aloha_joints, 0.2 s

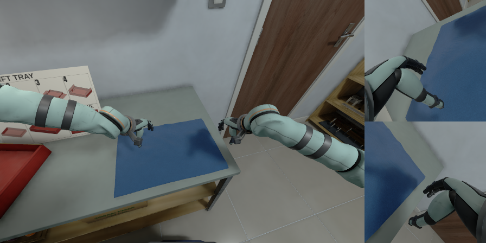R joints 52 59 -42 116 72 -82 64, 525 -178 862, 1 0 -100, 93 37 1, 61, tips 13 2 104, 18 77 105, 3 76 105. L joints 110 64 -117 117 56 -44 96, 520 150 860, 0 -1 -100, -94 35 0, 75, tips 13 4 105, 18 -83 105, 3 -82 106. Torso joints 195. Base. Head 0 36. Camera 178 0 1314, 68 0 -73, 0 -100 0
[1.921, 1.112, -2.034, 2.049, 0.976, -0.765, 1.679, 0.93, 0.013, 0.004, 0.105, 0.018, -0.083, 0.105, 0.003, -0.082, 0.106, 0.906, 1.029, -0.725, 2.025, 1.253, -1.436, 1.112, 0.76, 0.013, 0.002, 0.104, 0.018, 0.077, 0.105, 0.003, 0.076, 0.105, 0.195, 0.000, 0.000, 0.000, 0.001, 0.629]

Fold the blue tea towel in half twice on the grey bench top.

[1.919, 1.112, -2.033, 2.049, 0.975, -0.765, 1.680, 0.93, 0.012, 0.005, 0.105, 0.018, -0.083, 0.106, 0.003, -0.083, 0.106, 0.906, 1.028, -0.726, 2.023, 1.253, -1.436, 1.112, 0.76, 0.013, 0.002, 0.104, 0.018, 0.076, 0.105, 0.003, 0.076, 0.105, 0.195, -0.009, 0.014, -0.099, 0.003, 0.631]
